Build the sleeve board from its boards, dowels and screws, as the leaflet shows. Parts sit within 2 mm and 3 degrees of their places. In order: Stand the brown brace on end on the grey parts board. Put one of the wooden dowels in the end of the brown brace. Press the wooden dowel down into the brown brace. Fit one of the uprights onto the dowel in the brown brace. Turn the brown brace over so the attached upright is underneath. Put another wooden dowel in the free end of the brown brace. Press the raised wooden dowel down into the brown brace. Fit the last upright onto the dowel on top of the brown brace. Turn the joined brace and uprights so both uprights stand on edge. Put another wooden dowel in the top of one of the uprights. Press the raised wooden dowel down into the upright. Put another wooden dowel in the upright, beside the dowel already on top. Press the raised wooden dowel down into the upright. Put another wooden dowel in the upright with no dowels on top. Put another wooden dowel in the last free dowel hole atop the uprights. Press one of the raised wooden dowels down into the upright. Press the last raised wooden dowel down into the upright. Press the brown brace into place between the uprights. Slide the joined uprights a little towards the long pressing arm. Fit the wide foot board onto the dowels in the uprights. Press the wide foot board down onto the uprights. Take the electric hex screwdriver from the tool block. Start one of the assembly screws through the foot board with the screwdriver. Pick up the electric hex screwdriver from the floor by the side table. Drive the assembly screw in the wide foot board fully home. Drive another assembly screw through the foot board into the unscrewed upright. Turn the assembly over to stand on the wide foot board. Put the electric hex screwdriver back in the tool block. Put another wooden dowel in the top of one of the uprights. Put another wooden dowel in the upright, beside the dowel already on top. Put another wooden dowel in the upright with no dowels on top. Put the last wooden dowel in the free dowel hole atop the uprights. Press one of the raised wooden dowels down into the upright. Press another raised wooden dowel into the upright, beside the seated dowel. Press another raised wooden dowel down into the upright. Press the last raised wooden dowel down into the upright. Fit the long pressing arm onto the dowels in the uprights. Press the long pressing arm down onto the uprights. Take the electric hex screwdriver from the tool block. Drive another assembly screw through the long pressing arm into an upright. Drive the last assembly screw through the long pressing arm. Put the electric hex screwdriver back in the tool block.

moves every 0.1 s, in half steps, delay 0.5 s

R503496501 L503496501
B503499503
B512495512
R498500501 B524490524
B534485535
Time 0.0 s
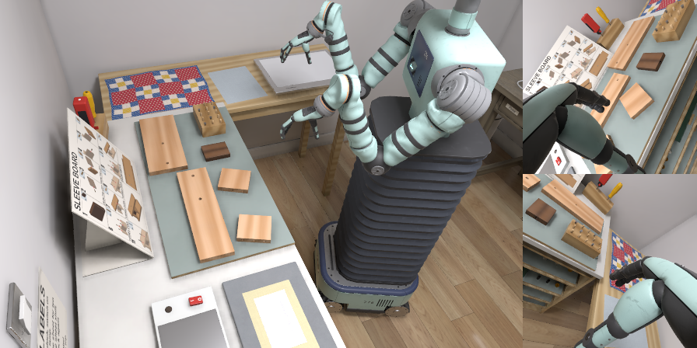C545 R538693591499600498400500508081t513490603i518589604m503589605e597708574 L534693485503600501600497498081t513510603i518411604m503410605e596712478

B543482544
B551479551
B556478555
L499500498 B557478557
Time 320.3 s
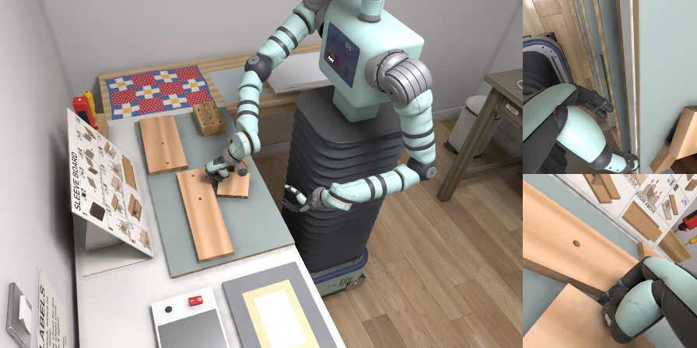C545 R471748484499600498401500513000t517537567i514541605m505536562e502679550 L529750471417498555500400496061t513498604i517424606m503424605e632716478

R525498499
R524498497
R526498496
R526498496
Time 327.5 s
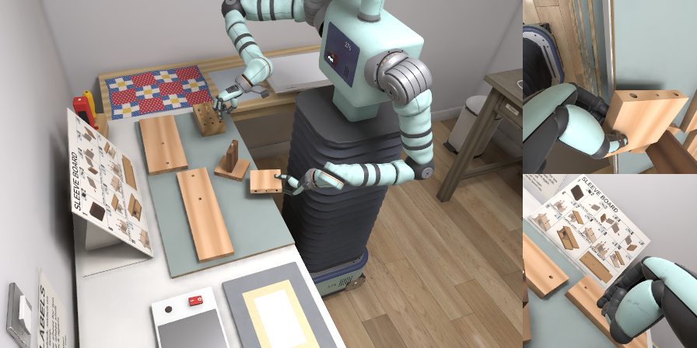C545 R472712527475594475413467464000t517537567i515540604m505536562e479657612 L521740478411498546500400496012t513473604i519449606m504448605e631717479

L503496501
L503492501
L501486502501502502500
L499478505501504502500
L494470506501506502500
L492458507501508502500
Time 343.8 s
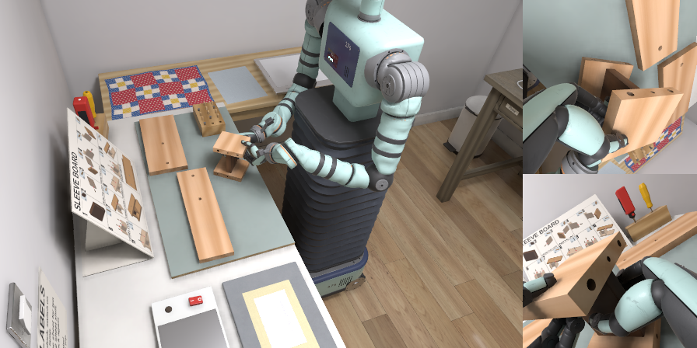C545 R483738504473520406404504528021t513520604i517554606m504555605e550723603 L492724499431489571513401497012t513474604i516449605m504449605e597721470

Rt501516495i500485496m500494497
Rt503527488i499478491m500489495
Rt504532485i498476489m500488494
Ri498476488m500488494
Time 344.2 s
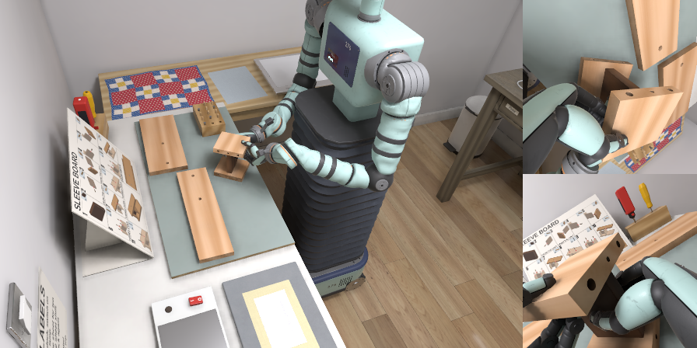C545 R483738504473520406404504528016t513524605i517552605m504552606e550723603 L492724499431489571513401497012t513474604i516449605m504449605e597721470

hold
Ri498476488
Rt504532484
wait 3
L501496502
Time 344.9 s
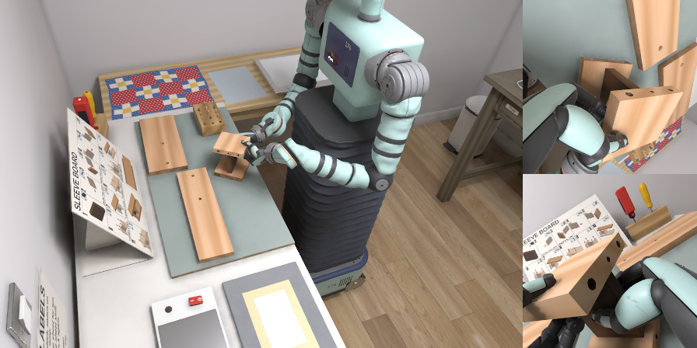C545 R483737504473520406404504528012t513526604i518549606m502550605e550723603 L492724499431489571513401497012t513474604i516449605m504449605e597721470

L501494502
L501492502
L501490502
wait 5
L501498502500500500500t499485495i500513495m500503499
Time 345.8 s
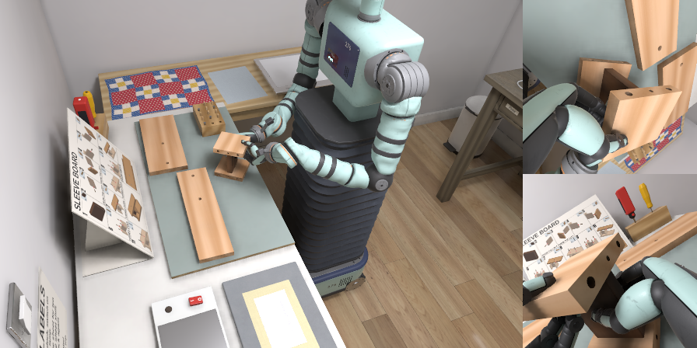C545 R483737504473520406404504528012t513525604i518549606m502550605e550723603 L492723499431489571513401498012t513473604i516449606m504449605e597721470

L503500501t500501500i500501500m500501500
L503500501i500499500m500499500
Lt500501500i500498500m500498500
L505498497t500501500i500498500m500497500
L509498492t500502500i500498500m500497500
L517500485t500508500i500491500m500492500
L525500476t500512500i501487499m500487500
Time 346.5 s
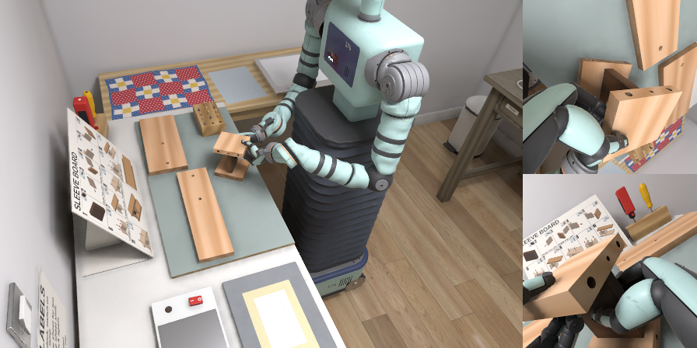C545 R483737504473520406404504528012t513525604i518549606m502550605e550723603 L492724499431489571513401497016t513476604i516447606m503448605e597721469

L534500466t500516500i501484499m500484500e533496485
L538502459
L541500455t500507500i501494500
L543500454
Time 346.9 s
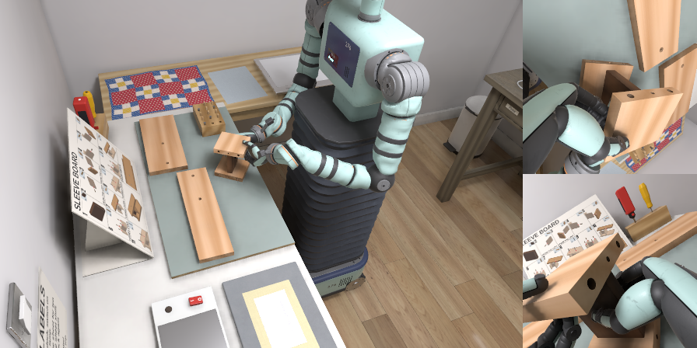C545 R483738504473520406404504528012t513525604i518549606m502550605e550723603 L495724496431489571513401498026t513480604i516441606m503442605e599721468

R500496500500502500500 L544494456
L544488456e542484477
R503492501 L544484453
R503488501 L544484453
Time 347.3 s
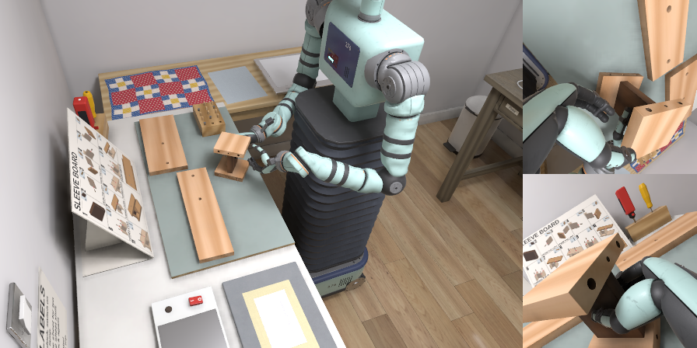C545 R483737504473520406404504528012t513525604i518549606m502550605e550723603 L502724488431489571513401498052t513493604i517428605m503429605e608719464

R500482500504498500500 L544484456
R502478499511496498500 L542482457e540476481
R503482498517494497500 L540482458
R501484497520492495500 L539484461
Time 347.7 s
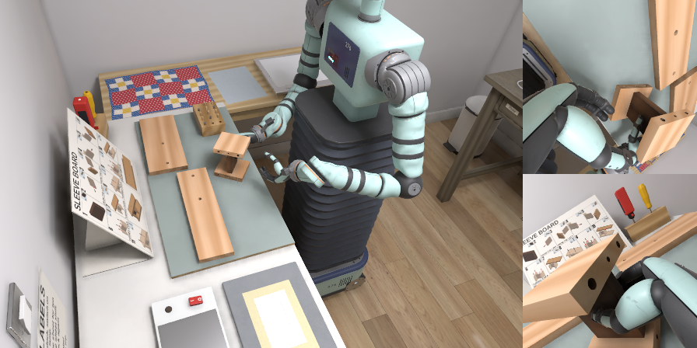C545 R483737504472520406404504529012t512525604i518549606m502550605e551723603 L512723478431489571513401498053t513494604i518428605m503428605e618715458

R501484497523490496500 L534486466
R501484497523490496500 L526488473e519486493
R502486496525490495500 L518492483
R501486495526492496500 L511494491
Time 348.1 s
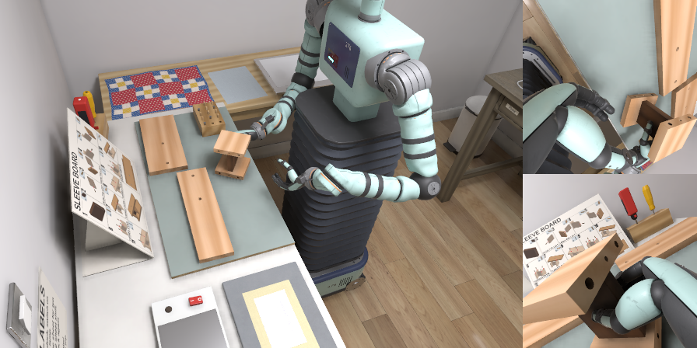C545 R484734503476530408404503526012t512525604i518549606m502550605e547722605 L523719466431489571513401498053t513494604i518428605m503428605e627710453

R501486495524492497500 L505496497
R502488496524490497500e465492488
R501488495524490497500
R501488495524490497500
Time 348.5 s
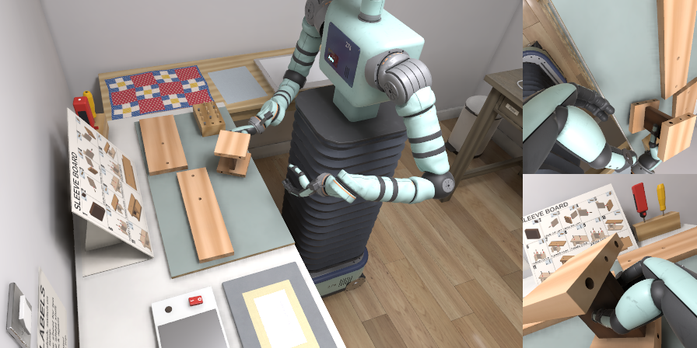C545 R485733503483545412402503520012t512525604i518549606m502550605e538721605 L528718461431489571513401498053t513494604i518428605m503428605e633706451

R501488495524490497500
R501490495525492499500
R503492494525492499500e478490474
R503494494525490499500e466484478
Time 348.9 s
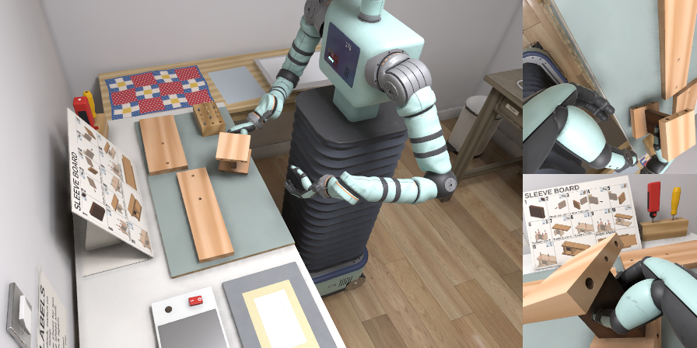C545 R485731502490561422401501514012t512525604i518549606m502550605e531719602 L528718460431489571513401497053t513494604i518428605m503428605e633706450

R501494495525490499500e459480478
R502496496525492499500e457480479
R503496494524492502500e459478478
R500496493524490502500
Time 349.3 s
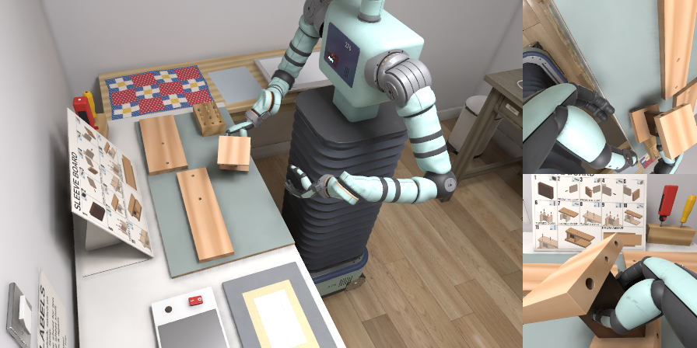C545 R486730500496575435400500507012t512525604i518549606m502550605e527718596 L528718460431489571513401497053t513494604i518428605m503428605e633706451

R501498495524490502500
R504498495524492502500
R506498494524492502500
R505500493525492504500e491488468
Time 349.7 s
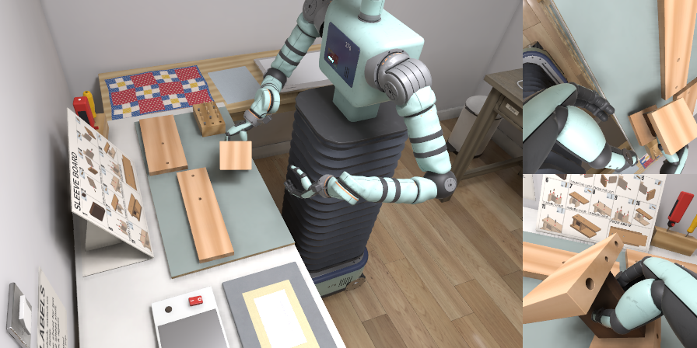C545 R486731499499588452400499499012t512525604i518549606m502550605e517713591 L528718460431489571513401497053t513494604i518428605m503428605e633706451

R503502494525490504500
R503502494524490505500
R506502494524492505500
R506504494524492505500
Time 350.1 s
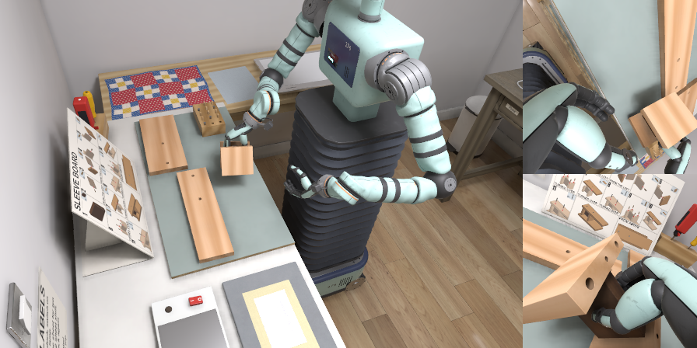C545 R486731498501595470400498492012t512525604i518549606m502550605e516711584 L528718460431489571513401497053t513494604i518428605m503428605e633706451

R506504494524490505500
R504504495524490505500
R504508495522492506500
R505508493520492507500
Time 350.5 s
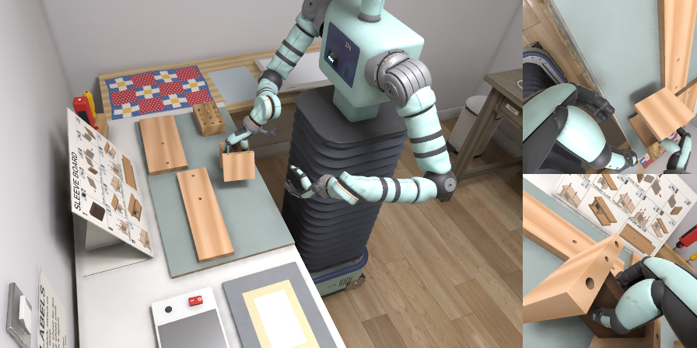C545 R487733497499599489401497484012t513525604i518549606m502550605e515708577 L528718460431489571513401497053t513494604i518428605m503428605e633706451

R504504495520492507500
R503502498515494505500e496490481
R504500500509496504500
R503498501505498501500e490490492
